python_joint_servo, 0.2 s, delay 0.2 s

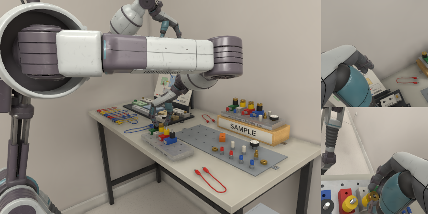R joints 98 29 -104 93 -53 64 93, 562 38 949, -4 6 -100, -72 69 7, 24, tips 20 36 153, 34 79 155, 9 80 154. L joints 91 35 -45 102 52 -105 45, 753 158 1325, 0 0 -100, -100 0 0, 119, tips 22 14 152, 30 -130 154, 6 -130 154. Torso joints 534. Camera -126 -869 1372, 58 76 -29, 78 -62 -7
right.servo_j([1.718, 0.501, -1.815, 1.626, -0.933, 1.117, 1.631])
right.gripper.move(0.024)
right.move_thumb(0.020, 0.036, 0.153)
right.move_index(0.034, 0.079, 0.155)
right.move_middle(0.009, 0.080, 0.154)
left.servo_j([1.584, 0.612, -0.781, 1.777, 0.909, -1.832, 0.782])
left.gripper.move(0.119)
left.move_thumb(0.022, 0.014, 0.152)
left.move_index(0.030, -0.130, 0.154)
left.move_middle(0.006, -0.130, 0.154)
torso.move(0.534)

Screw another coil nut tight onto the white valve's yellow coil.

right.servo_j([1.737, 0.254, -1.843, 1.434, -1.008, 1.657, 0.985])
right.gripper.move(0.026)
right.move_thumb(0.020, 0.035, 0.153)
right.move_index(0.034, 0.080, 0.155)
right.move_middle(0.009, 0.082, 0.154)
left.servo_j([1.583, 0.612, -0.780, 1.777, 0.910, -1.832, 0.783])
